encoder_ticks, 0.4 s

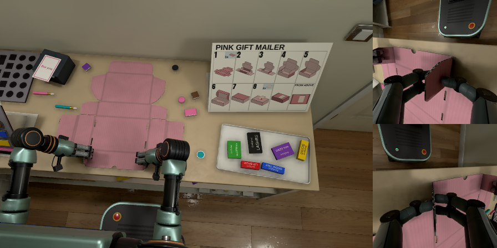R joints -11 -3 109 28 -98 -87, 359 -102 31, 0 52 -86, -1 86 52, 0, tips 0 -10 128, 12 6 130, -12 5 130. L joints -10 0 110 31 -98 -84, 365 117 41, 1 -52 -86, -2 86 -52, 9, tips 0 20 129, 12 -6 130, -12 -6 130. Torso joints 766. Base. Camera 165 -270 1004, 34 2 -94, 7 -100 0
1928,2009,3290,2366,935,1054,0,0,-10,128,12,6,130,-12,5,130,1940,2049,3300,2406,928,1097,9,0,20,129,12,-6,130,-12,-6,130,766,0,0,2048

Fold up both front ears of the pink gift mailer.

1931,1993,3303,2380,919,1065,0,0,-12,128,12,7,130,-12,7,130,1941,2069,3312,2455,923,1112,11,0,22,129,12,-8,129,-12,-8,129,766,0,0,2048
